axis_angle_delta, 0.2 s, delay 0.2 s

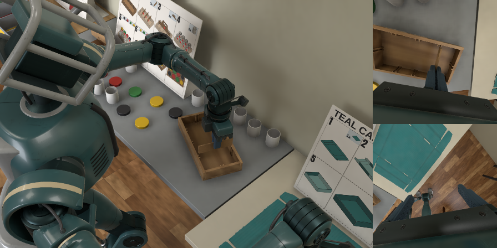R 500 -344 263, 0 0 -100, 0 -100 0, 110. L 436 168 81, 0 0 -100, 25 -97 0, 2. Base. Camera 269 -727 1124, 6 68 -73, 100 -8 1

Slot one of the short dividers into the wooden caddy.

right position: 0.0 0.0 0.0
left position: 0.0 0.1 -1.0; rotation: -0.01 -0.89 -0.46 0.1; gripper: 0.0
base: 0.0 0.0 0.0
